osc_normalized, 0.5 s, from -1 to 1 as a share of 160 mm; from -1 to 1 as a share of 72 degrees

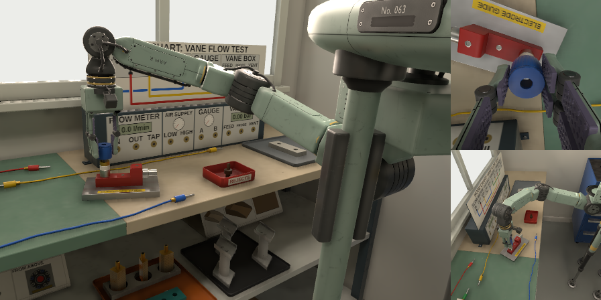R 549 511 115, 0 0 -100, -31 95 0, 34. Base. Camera -348 444 392, 92 -24 -30, -24 -97 5

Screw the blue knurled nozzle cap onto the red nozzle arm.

[-0.002, 0.000, -0.075, 0.000, 0.000, 0.000, 0.49, 0.000, 0.000, 0.000]
